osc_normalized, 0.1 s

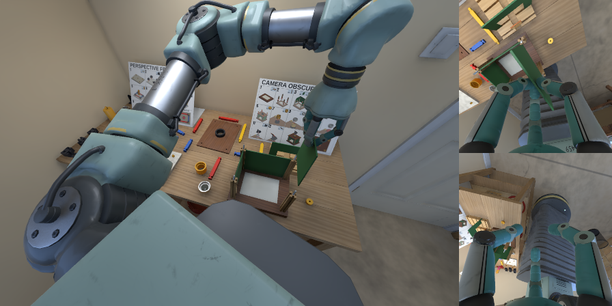R 336 -428 322, 0 29 -96, -100 0 0, 49, tips 0 -33 147, 28 16 147, -28 16 146. L 440 26 313, -2 -8 -100, 32 -95 7, 1, tips 0 10 147, 5 -5 145, -6 -5 146. Base. Head 35 50. Camera 88 42 600, 52 37 -77, 57 -82 0

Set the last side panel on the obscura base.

[0.000, 0.000, 0.000, 0.000, 0.000, 0.000, 0.30, 0.000, 0.000, 0.000, 0.000, 0.000, 0.000, 0.000, 0.000, 0.000, -0.001, 0.000, -0.040, 0.000, 0.000, 0.000, 1.00, 0.000, 0.000, 0.000, 0.000, 0.000, 0.000, 0.000, 0.000, 0.000, 0.000, 0.000, 0.000, 0.000, 0.000]
